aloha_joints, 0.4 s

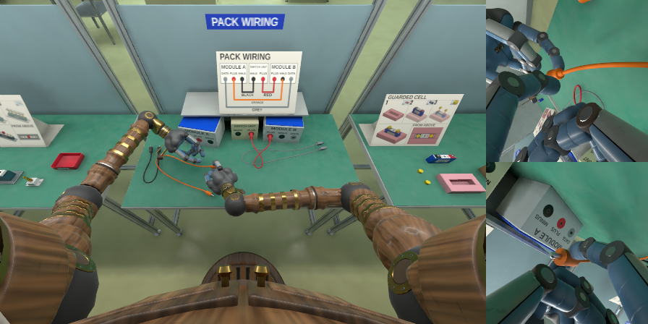R joints 35 45 -121 116 -27 -71 -1, 575 135 130, 82 38 -42, -37 92 11, 0, tips 0 35 114, 18 0 181, 0 -8 140, -16 0 180. L joints 56 50 -78 74 106 -97 -71, 622 213 151, -35 -77 -53, -19 62 -76, 0, tips 0 -35 115, 25 0 179, 0 8 139, -25 0 179. Torso joints 497. Base. Head 0 56. Camera 108 2 879, 56 0 -83, 0 -100 0
[0.969, 0.869, -1.361, 1.295, 1.843, -1.699, -1.237, 0.00, 0.000, -0.035, 0.115, 0.025, 0.000, 0.179, 0.000, 0.008, 0.139, -0.025, 0.000, 0.179, 0.614, 0.789, -2.119, 2.024, -0.469, -1.241, -0.013, 0.00, 0.000, 0.035, 0.114, 0.018, 0.000, 0.181, 0.000, -0.008, 0.140, -0.016, 0.000, 0.180, 0.497, 0.000, 0.000, 0.000, 0.001, 0.978]

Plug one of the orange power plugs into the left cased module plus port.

[0.963, 0.864, -1.377, 1.312, 1.828, -1.696, -1.277, 0.00, 0.000, -0.035, 0.122, 0.025, 0.001, 0.178, 0.000, 0.015, 0.127, -0.025, 0.001, 0.178, 0.596, 0.817, -2.140, 1.988, -0.527, -1.217, -0.002, 0.00, 0.000, 0.035, 0.122, 0.006, 0.000, 0.174, 0.000, -0.016, 0.127, -0.005, 0.000, 0.174, 0.496, 0.000, 0.000, 0.000, 0.000, 0.978]
